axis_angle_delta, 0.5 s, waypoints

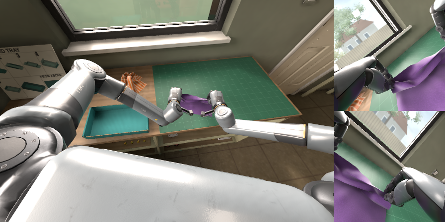R 568 -176 864, 49 3 -87, 87 6 49, 0, tips 16 37 124, 24 51 125, 6 50 124, -13 47 121. L 556 23 863, 49 4 -87, -87 -7 -49, 0, tips 16 -40 124, 23 -46 124, 6 -52 125, -13 -47 121. Base. Head 10 60. Camera 116 12 1428, 49 9 -87, 17 -98 0

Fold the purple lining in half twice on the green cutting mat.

right position: -1.8 -0.2 -2.2; rotation: 0.06 -1.00 -0.01 4.8; gripper: 0.0; thumb: 0.2 1.5 -0.5; index: -0.1 -1.0 -0.4; middle: 0.0 -0.4 -0.2; ring: 0.0 0.0 0.0
left position: -1.8 -0.2 -2.0; rotation: 0.06 -1.00 0.00 4.8; gripper: 0.0; thumb: 0.2 -1.6 -0.5; index: -0.1 0.7 -0.3; middle: 0.0 0.6 -0.3; ring: 0.0 0.0 0.0
base: 0.0 0.0 0.0
head: -0.1 -0.1
